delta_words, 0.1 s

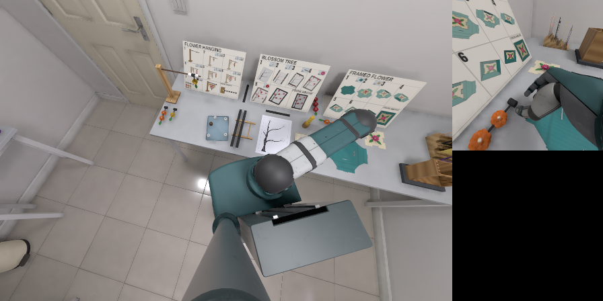R 775 867 498, 9 80 60, 99 1 -17, 16, tips 15 25 124, 15 69 125, 6 44 74. Base. Camera 915, 0 93 36, 100 0 0

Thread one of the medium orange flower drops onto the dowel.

R right 1 down 1 away 1 close 1t500500500i500500500m500500500 B500500500
